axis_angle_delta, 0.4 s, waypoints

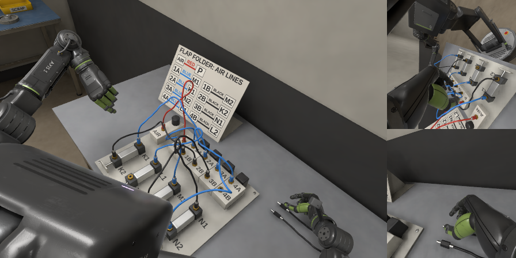R 472 -439 48, 42 56 -71, 80 -60 0, 13, tips 15 27 124, 15 67 125, 7 44 74, -10 40 66, -22 39 60. L 568 218 279, 25 -39 -88, 84 54 0, 17, tips 15 -24 125, 15 -70 125, 7 -44 74, -10 -40 66, -21 -39 59. Base. Camera -16 -129 826, 70 8 -71, 17 -98 6

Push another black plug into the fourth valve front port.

right position: 0.1 0.0 -2.1; rotation: -0.81 0.32 -0.49 0.2; gripper: 1.3; thumb: 0.0 0.0 0.0; index: 0.1 0.0 0.0; middle: 0.0 0.0 -0.1; ring: 0.0 0.0 0.0; little: 0.0 0.0 0.0
left position: 0.0 0.0 0.0; rotation: -1.00 -0.02 -0.07 0.1; gripper: 1.7; thumb: 0.0 0.0 0.0; index: 0.0 0.0 0.0; ring: 0.0 0.0 0.0; little: 0.0 0.0 0.0
base: 0.0 0.0 0.0
